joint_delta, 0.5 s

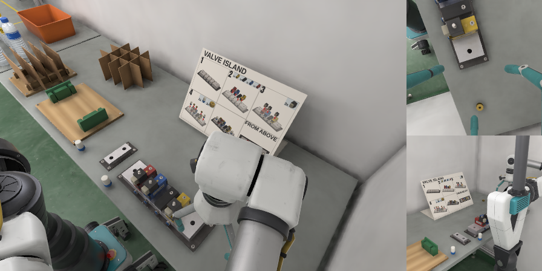R joints 74 107 -59 122 -77 95 -114, 301 -428 144, 3 5 -100, 67 -74 -2, 125, tips 0 -69 200, 60 35 200, -59 35 200. Torso joints 303. Base. Camera 134 -532 696, 51 42 -75, 65 -76 2

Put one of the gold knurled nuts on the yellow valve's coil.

R468546474444471476614457t500522500i480488500m520488500 B500500500
